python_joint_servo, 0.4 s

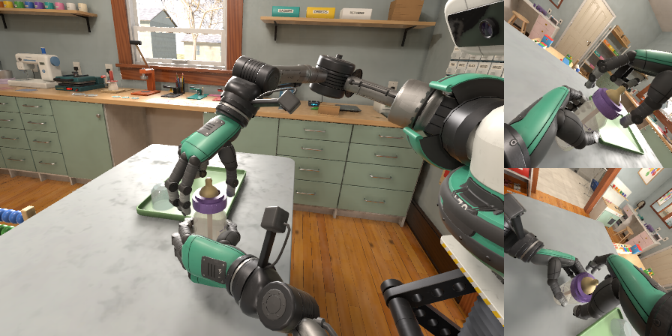R joints 119 33 -95 100 -90 56 -158, 550 19 942, 0 0 -100, 67 74 0, 76, tips 15 1 124, 24 92 125, 6 92 125, -10 40 66, -22 39 59. L joints 40 49 -47 120 8 -20 127, 550 15 883, 23 -96 -18, -97 -23 -2, 47, tips 15 -14 124, 21 -75 125, 4 -76 125, -12 -78 122, -27 -87 110. Torso joints 153. Base. Camera 423 410 1174, 13 -91 -39, -99 -16 5
right.servo_j([2.080, 0.582, -1.658, 1.745, -1.576, 0.979, -2.757])
right.gripper.move(0.076)
right.move_thumb(0.015, 0.001, 0.124)
right.move_index(0.024, 0.092, 0.125)
right.move_middle(0.006, 0.092, 0.125)
right.move_ring(-0.010, 0.040, 0.066)
right.move_little(-0.022, 0.039, 0.059)
left.servo_j([0.691, 0.852, -0.818, 2.096, 0.133, -0.355, 2.215])
left.gripper.move(0.047)
left.move_thumb(0.015, -0.014, 0.124)
left.move_index(0.021, -0.075, 0.125)
left.move_middle(0.004, -0.076, 0.125)
left.move_ring(-0.012, -0.078, 0.122)
left.move_little(-0.027, -0.087, 0.110)
torso.move(0.153)
base.move(0.000, 0.000, 0.000)

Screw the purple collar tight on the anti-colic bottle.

right.servo_j([2.076, 0.585, -1.656, 1.742, -1.569, 0.978, -2.774])
right.gripper.move(0.062)
right.move_thumb(0.015, 0.009, 0.124)
right.move_index(0.024, 0.085, 0.125)
right.move_middle(0.006, 0.085, 0.125)
right.move_ring(-0.010, 0.041, 0.066)
right.move_little(-0.021, 0.039, 0.059)
left.servo_j([0.691, 0.850, -0.821, 2.091, 0.134, -0.357, 2.215])
left.gripper.move(0.032)
left.move_thumb(0.015, -0.048, 0.116)
left.move_index(0.020, -0.055, 0.121)
left.move_middle(0.005, -0.061, 0.120)
left.move_ring(-0.013, -0.073, 0.121)
left.move_little(-0.028, -0.088, 0.110)
